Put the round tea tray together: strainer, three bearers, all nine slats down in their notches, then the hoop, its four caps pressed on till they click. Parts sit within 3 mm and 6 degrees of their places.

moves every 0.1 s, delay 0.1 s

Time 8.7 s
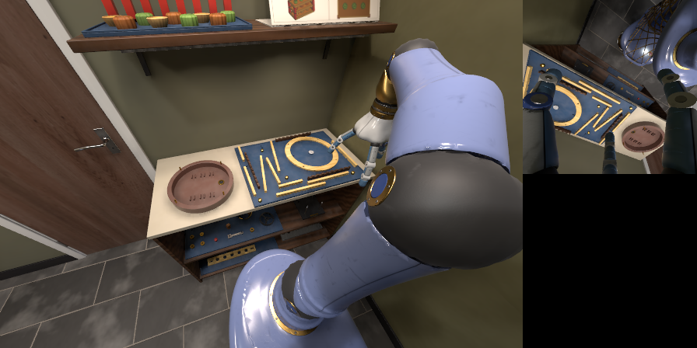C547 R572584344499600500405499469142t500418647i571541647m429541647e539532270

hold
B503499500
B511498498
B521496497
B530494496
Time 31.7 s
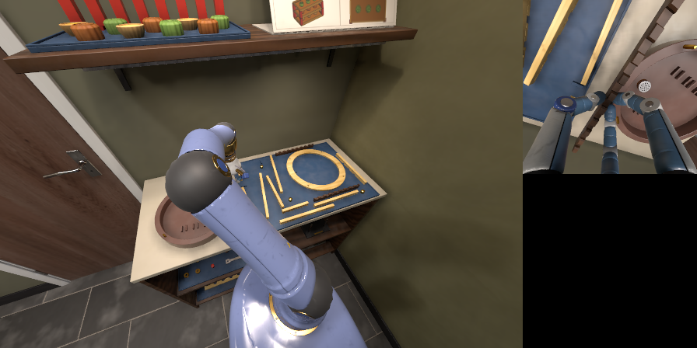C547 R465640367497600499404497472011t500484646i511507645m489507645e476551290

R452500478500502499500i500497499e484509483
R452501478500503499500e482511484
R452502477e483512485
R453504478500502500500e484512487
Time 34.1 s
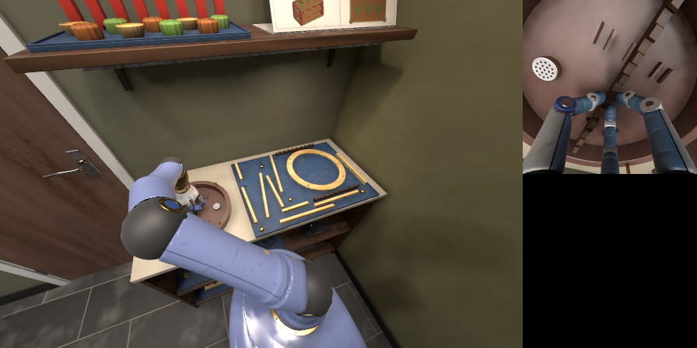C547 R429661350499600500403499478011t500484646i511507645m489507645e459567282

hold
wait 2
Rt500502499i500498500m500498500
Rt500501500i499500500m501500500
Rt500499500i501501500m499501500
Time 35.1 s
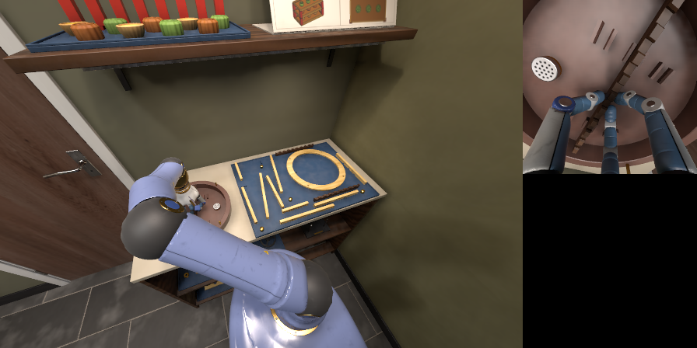C547 R429661350499600500403499478017t500481646i513508645m487508645e459567282

hold
R500496500i502501500m498501500
R500487500i503501501m497501501
R503478503500502500500t500499500i503501501m497501501
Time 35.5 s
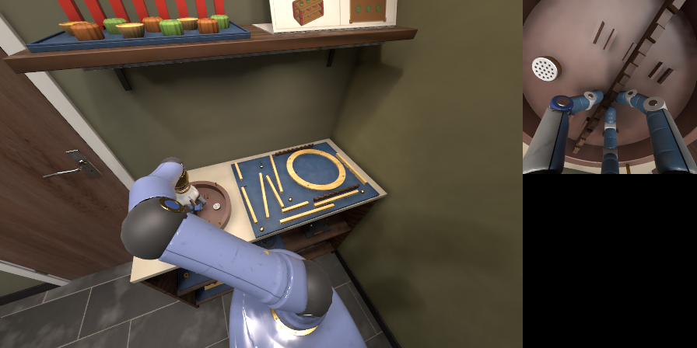C547 R429660350499600500403499478020t500480646i515509645m485509645e460566282

R507470508501506500500i503501501
R513471515501511500500m498501501e506492502
R519478522500515500500e504497508
R524487528500518500500e503501515
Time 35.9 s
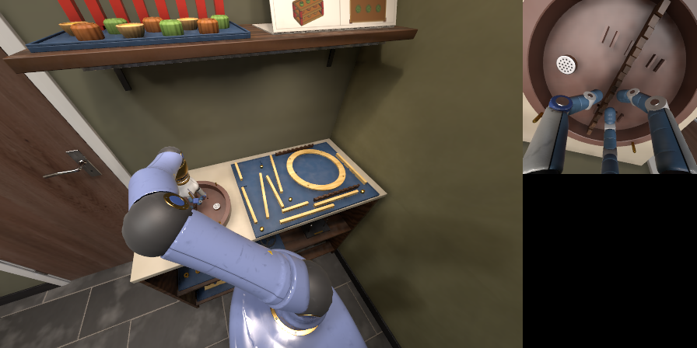C547 R433649355499600501401499488025t500479646i517510646m483510646e463562283

R526492531500519500500e502503518
R526494531501518500500e502504519
R525497532501518501500e502505521
R526498532501518501500e502507522
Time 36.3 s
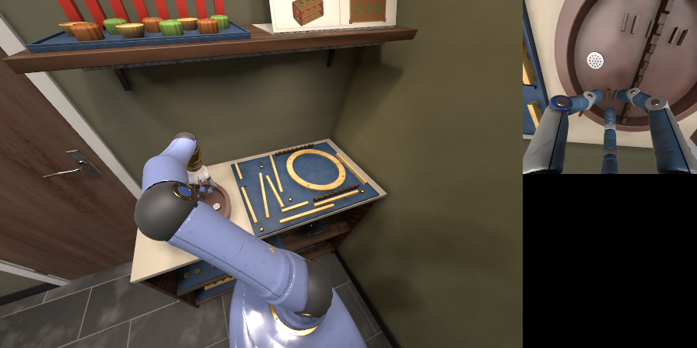C547 R443645367499600501401499515025t500479646i518510646m482511647e464564291

R526499531501519500500
R526500530501518500500
R526500531501518501500
R527500531501518501500
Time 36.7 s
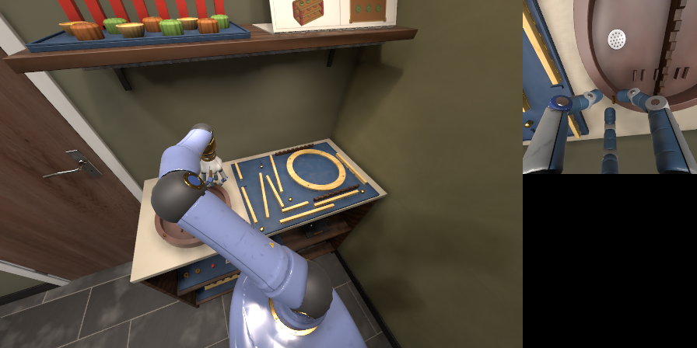C547 R454645380499600502409498540025t500479646i518510646m482511647e466567301

R527500531501519501500e505511525
R526500530501519501500e506512525
R526500530501518501500e508512526
R526500531501518501500e510512527
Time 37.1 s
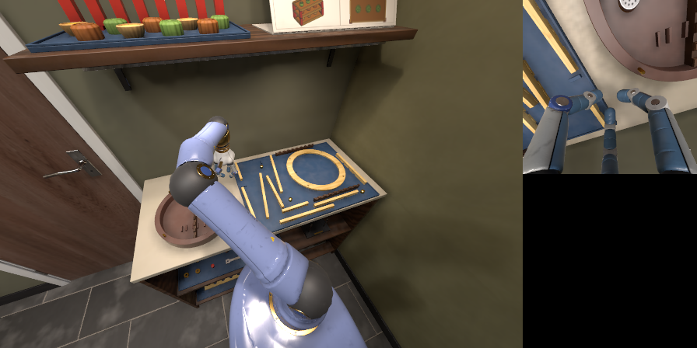C547 R465645393498600503423497564025t500479646i518510646m482511647e469572312

R526501531501519501500
R526502532501519501500
R526503531501518501500
R526505531501518501500
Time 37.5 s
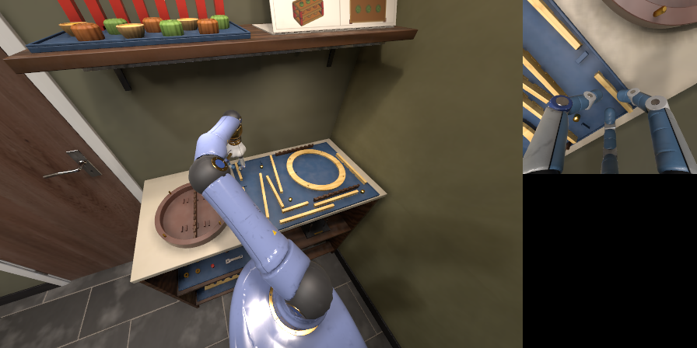C547 R476646406498600504443496582025t500479646i518510646m482511647e475577324

R525508530501518501500
R521511526501516501500
R515514518501512501500
R508512509501507501500
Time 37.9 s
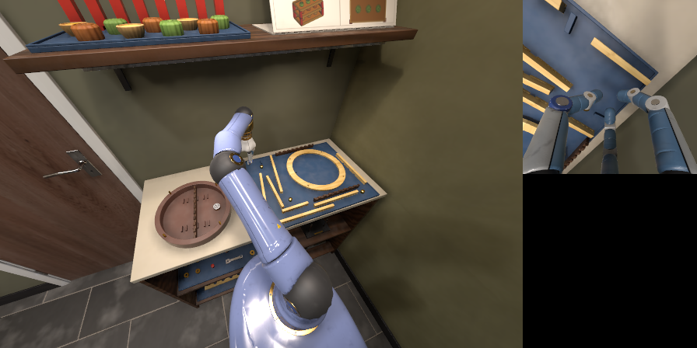C547 R486650417499600505464495593025t500479646i518510646m482511647e482584334

R504506504
hold
hold
R499500499500500500500
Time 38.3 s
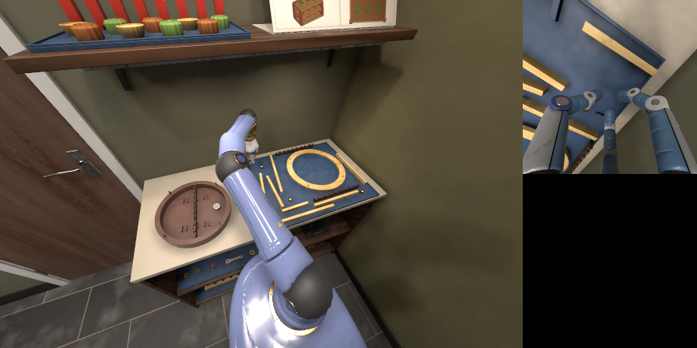C547 R487652419498600506468494594025t500479646i518510646m482511647e482585335

B501497500
R500500500 B502489500
Re498503500 B503478500
B504466500
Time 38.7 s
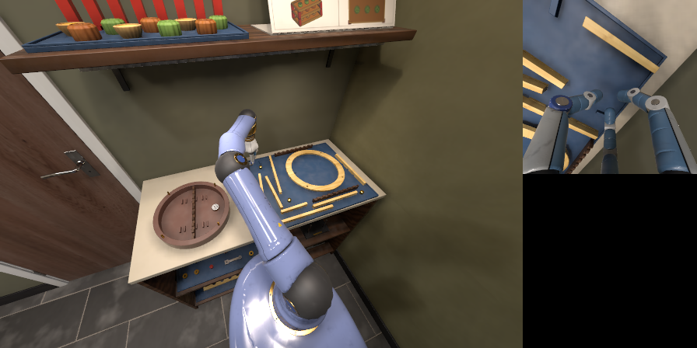C547 R488652419498600506468494595025t500479646i518510646m482511647e482586335

B506455500
B507446500
B508439499
B509435499
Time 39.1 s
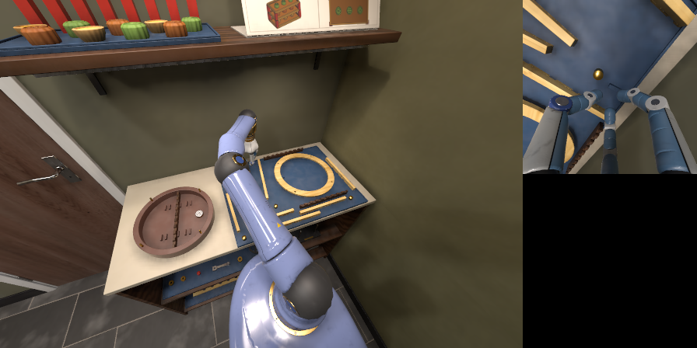C547 R487653419498600506468494594025t500479646i518510646m482511647e482586334

B509433500
B509434500
B508438499
B507442499
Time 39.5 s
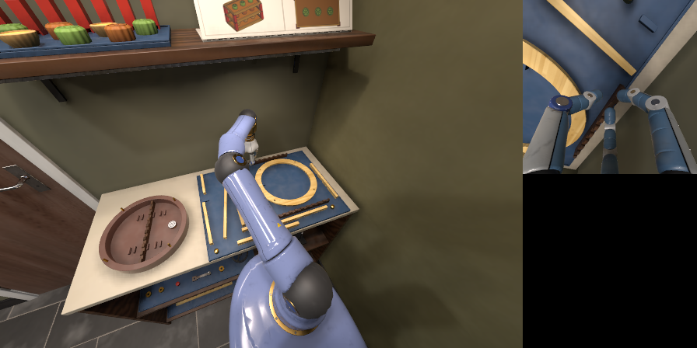C547 R487653419498600506468494594025t500479646i518510646m482511647e482586334

B506450500
B506460500
B504471500
B502483500
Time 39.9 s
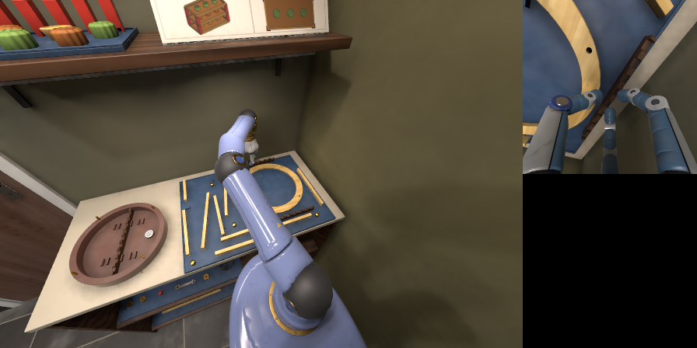C547 R487653418498600505468494594025t500479646i518510646m482511647e481586334

hold
hold
hold
hold
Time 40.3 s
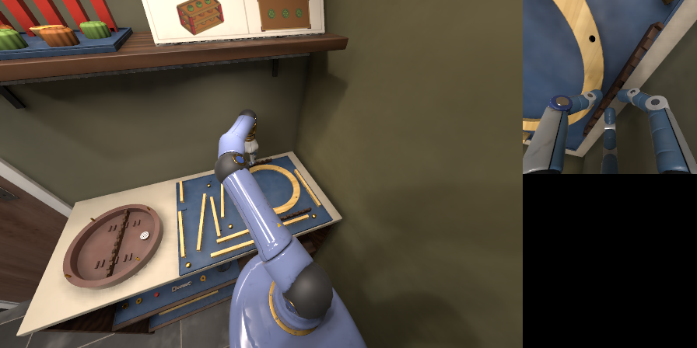C547 R487652419498600506468494594025t500479646i518510646m482511647e482586335

R496504505t500501501i500500501m501499500
R491508509t500502499i497498499m504497498
R493514507t500501500i499500500m501499500
R497516503
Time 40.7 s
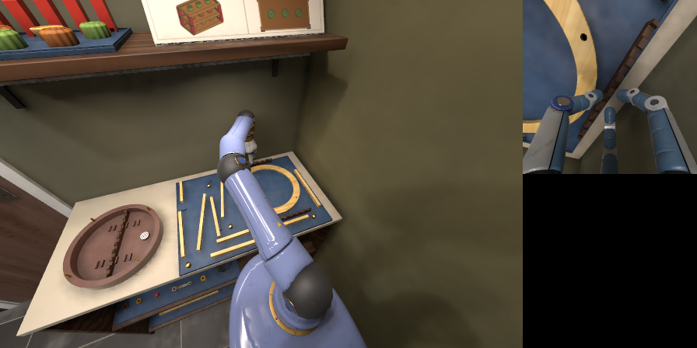C547 R485656421498600505468495594022t500481646i516510646m484509646e483589337

R499515500
R500511500
R500506500
hold
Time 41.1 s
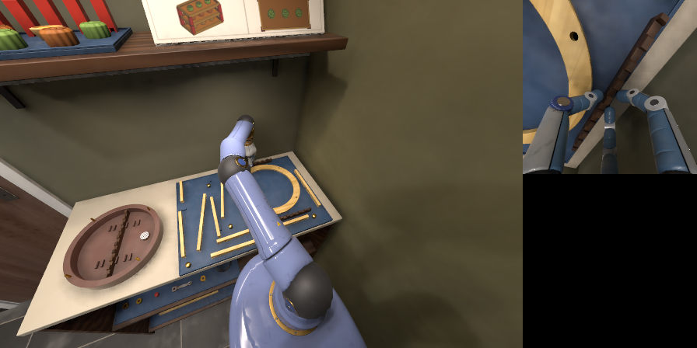C547 R485661421498600505468494594023t500480646i517510646m483510647e482591337

R501501500
hold
R500500500t500499500
Rm499500500
hold
Rm499501500
hold
Rt500499501
hold
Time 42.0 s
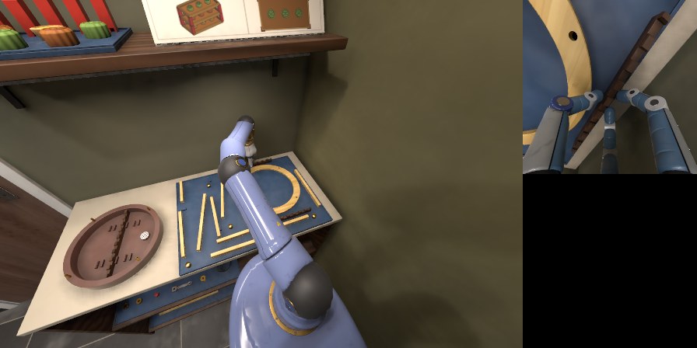C547 R485661421498600505468494594024t500480647i517510646m483510646e482591337

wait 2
Rt500502500i499499500m502499500
Rt500505500i497498500m504498500
hold
Rt500502499m502498499
Rt500505498i495497498m505497498
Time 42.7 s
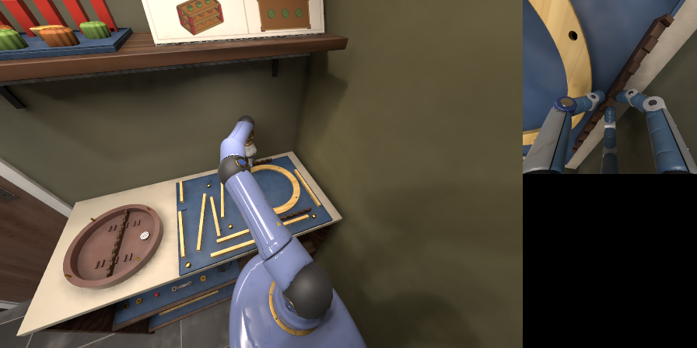C547 R485661421498600506468494594017t500484647i515509646m486509646e482591337

hold
Ri496497498
Rm503497498
Rt500504498i498497499m502497499
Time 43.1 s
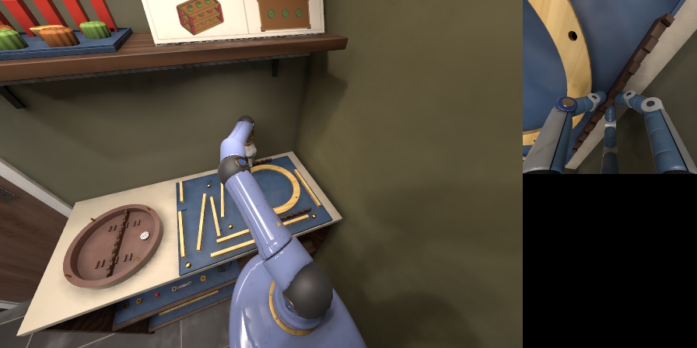C547 R485661421498600505468494594012t500485646i512508645m489508645e482591337

R500499500
R500493500t500505498i499497499m501497499
R500484499500499500500
R499473497500497500500
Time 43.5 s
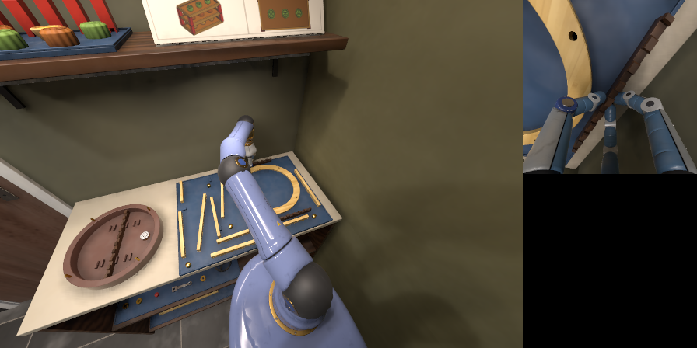C547 R485659421498600506468494594012t500485646i511508645m489508645e483590337

R496465493500493499500
R489466484500488499500e490481485
R482472474499484499500
R476480468499482499500
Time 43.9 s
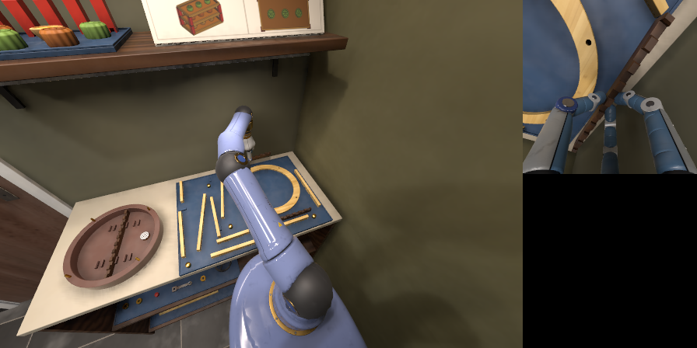C547 R482646417498600506456494590012t500485646i511508645m489508645e479582331

R475486466499481499500
R474492464499481498500i500497499m500496499
R473495464499481498500
R472497463499481499500e483486467
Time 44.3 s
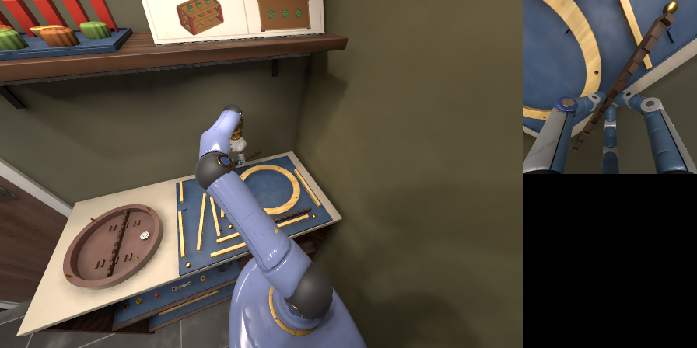C547 R471641403498600505434495575012t500485647i511508645m489507645e472573317

R473499463499481499500
R472500464499481499500
R473500464499482499500
R473499464499482499500i501497500
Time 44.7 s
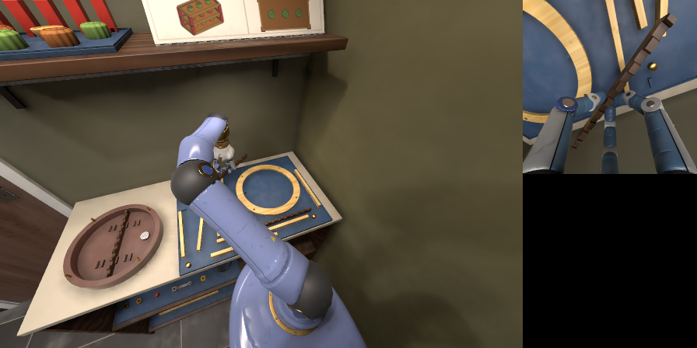C547 R459641388498600504416496554012t500485647i511508645m489507645e467567304

R473499463499481499500e494491471
R474500463499481499500e494493472
R474500464499481499500
R473499464499481499500
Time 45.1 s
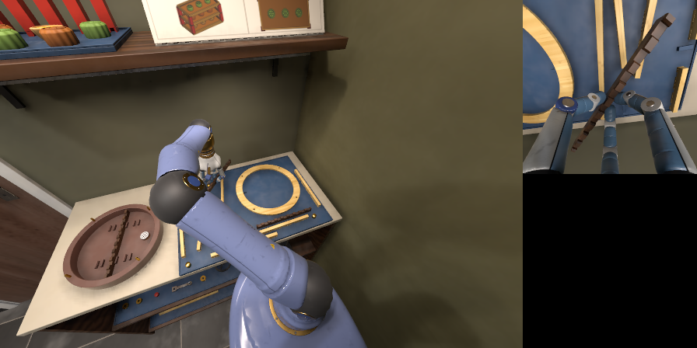C547 R448641372498600503404498529012t500485647i512507645m489507645e465563291

R473500465498482499500
R473501465499482499500e498495478
R474502465499482500500e499496478
R474502464499481500500e500496479
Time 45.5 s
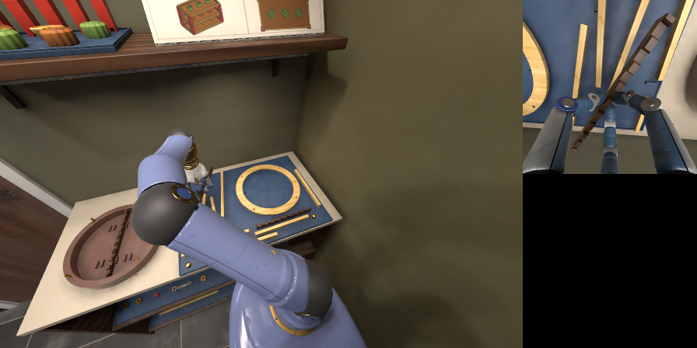C547 R437641358499600501400499503012t500485647i512507645m489507645e464560281

R474504466499482500500e500497482
R479506472499485500500e498499486
R486508480499490500500
R492506489499495500500
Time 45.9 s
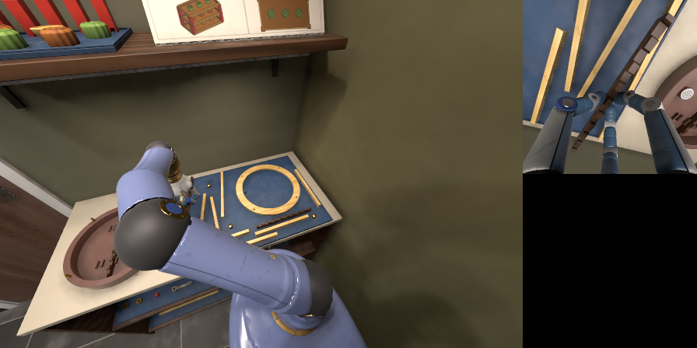C547 R427643345499600500402499480012t500485647i512507645m489507645e464560275

hold
hold
hold
hold
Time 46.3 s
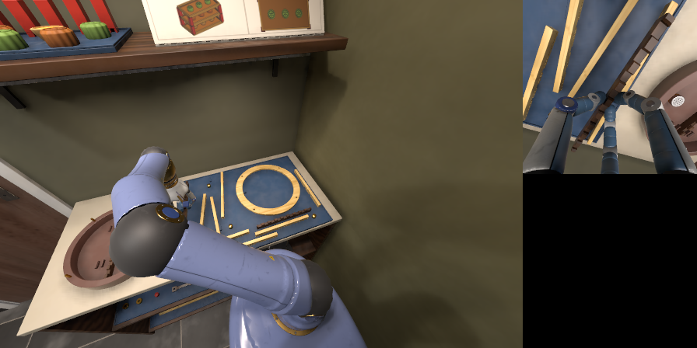C547 R426644343499600500403499477012t500485647i512507645m489507645e464560275

hold
B500503500
B499508500
B498516500
B496523500
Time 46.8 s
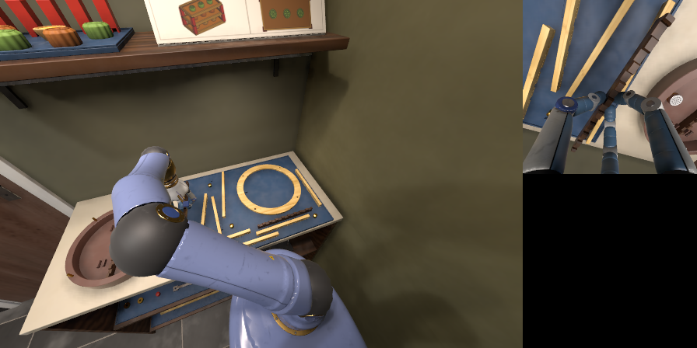C547 R426644343499600499403499477012t500485647i512507645m489507645e463560275

B496529500
B495534500
B495538500
B494542500
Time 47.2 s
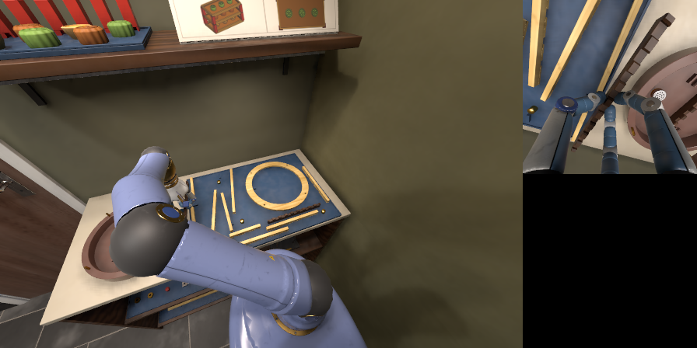C547 R426644343499600499403499477012t500485647i512507645m489507645e464560275

B494544500
B493545499
B493545499
B494544500
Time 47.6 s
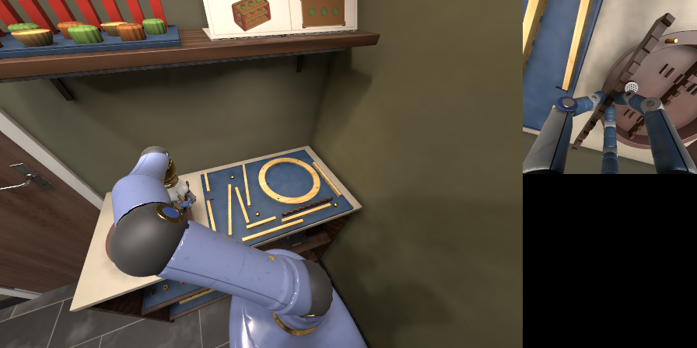C547 R426644343499600499403499477012t500485647i512507645m489507645e464560275

B495540500
B495536500
B495532500
B496527500
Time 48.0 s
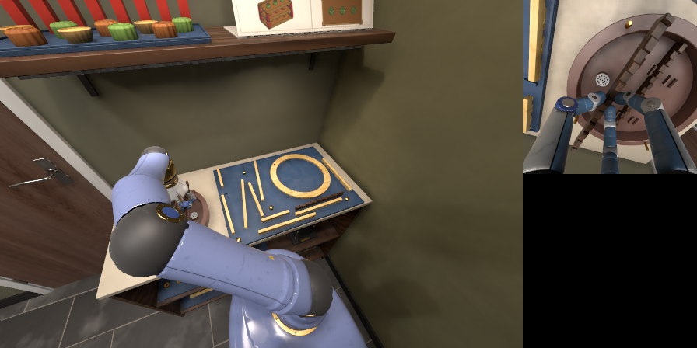C547 R426644343499600500403499477012t500485647i512507645m489507645e464560275

B497520500
B498513500
hold
hold
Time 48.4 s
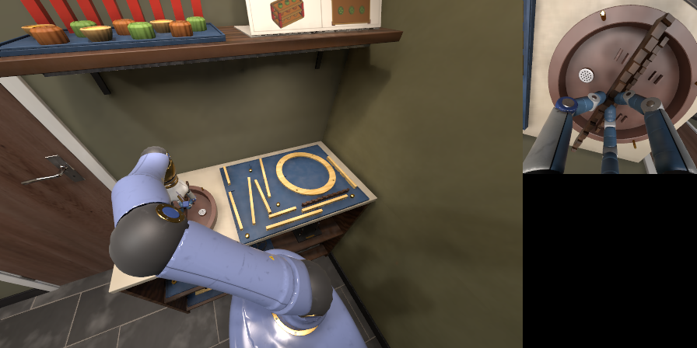C547 R426644343499600500403499477012t500485647i512507645m489507645e464560275

hold
hold
hold
R502507500
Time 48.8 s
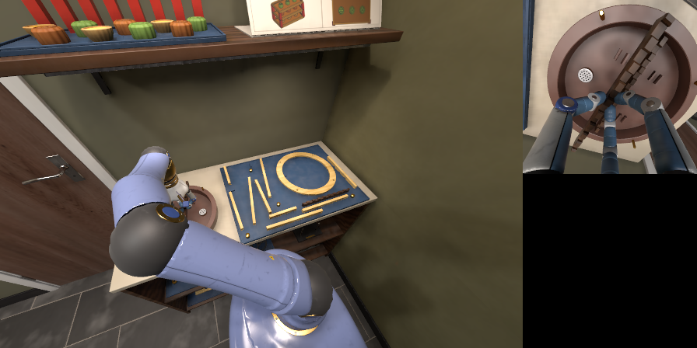C547 R426644343499600499403499477012t500485647i512507645m489507645e464560275

R504516501501499500500
R504521501
R503522500501499500500
R501522500
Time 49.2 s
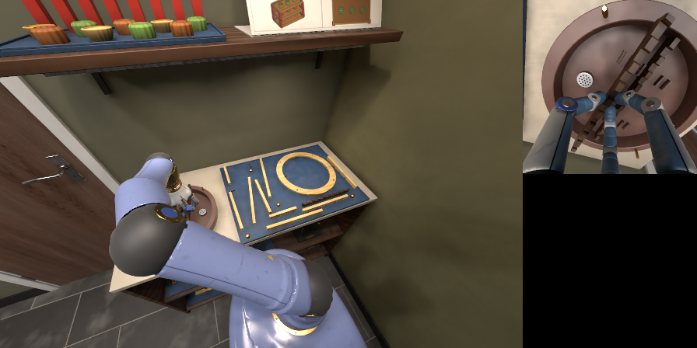C547 R427652343499600500403499476012t500485647i512507645m489507645e462562276

R500522500
R500518500e493509500
R500513500
R499507499
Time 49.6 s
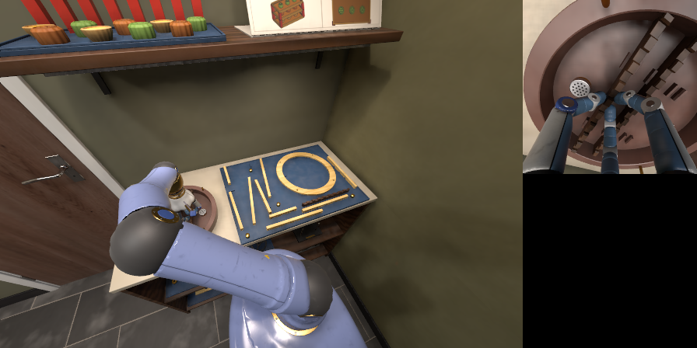C547 R427660343499600501403499476012t500485647i512507645m489507645e460565276

R500504500
R501503500
hold
Rm499497500
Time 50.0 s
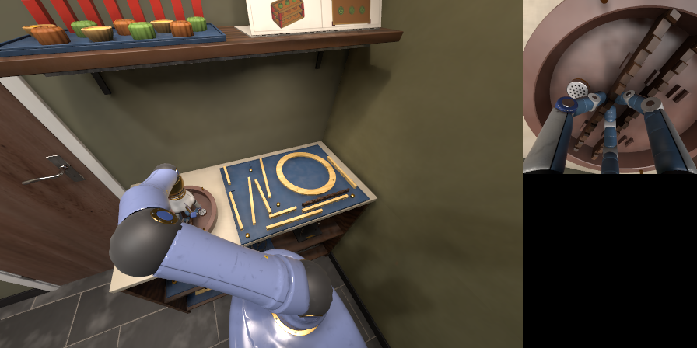C547 R427661343499600501403499476012t500485646i512507645m489507645e459565276

R500501500
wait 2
R501498500501500501500
R501495500503500501500
R500495499504501501500
R498497497504501501500
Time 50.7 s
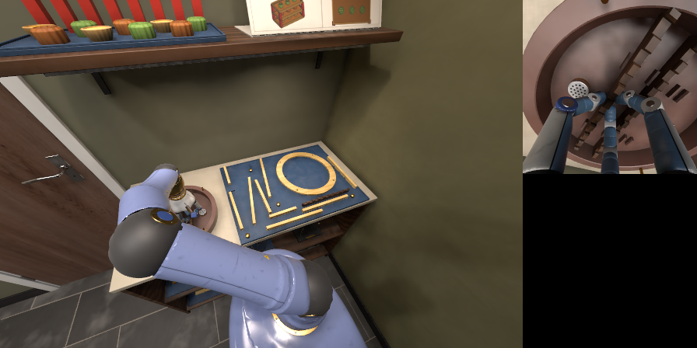C547 R427660343498600503403499476012t500485647i512507645m488507645e460564274

R498501498
R500505499t500504498i497498498m503498498
R500506501
R500504500
